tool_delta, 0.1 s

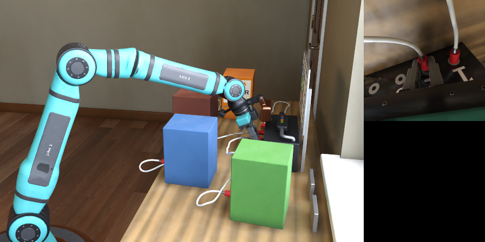R 270 664 1489, 46 89 5, 21 -17 96, 16. Base. Camera 717, -1 37 93, 100 2 0

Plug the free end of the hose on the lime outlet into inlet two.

R488500506500500500484 B500500500
